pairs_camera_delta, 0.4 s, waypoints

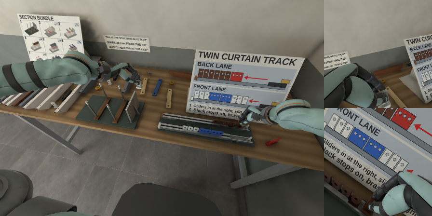R 351 60 568, -25 63 73, 23 -70 68, 0, tips 12 33 104, 17 44 106, 3 46 105. L -96 -105 503, 66 51 55, -22 83 -52, 0, tips 13 -33 104, 18 -45 105, 3 -45 105. Base. Head 12 46. Camera 548, -2 -62 -78

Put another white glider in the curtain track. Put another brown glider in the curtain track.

R: position x=+1 y=+2 z=+5 rotation rx=-1.5 ry=+0.6 rz=+0.4 grip=+1 thumb thumb_x=+2 thumb_y=+9 thumb_z=-3 index index_x=-1 index_y=-10 index_z=-4 middle middle_x=+0 middle_y=-2 middle_z=-1 | L: position x=-1 y=+0 z=+0 grip=+1 thumb thumb_x=+1 thumb_y=-10 thumb_z=-3 index index_x=-1 index_y=+6 index_z=-2 middle middle_x=+0 middle_y=+3 middle_z=-1 | base forward=+0 left=-1 turn_left=+0.0 | head pan=+0.2 tilt=-0.1
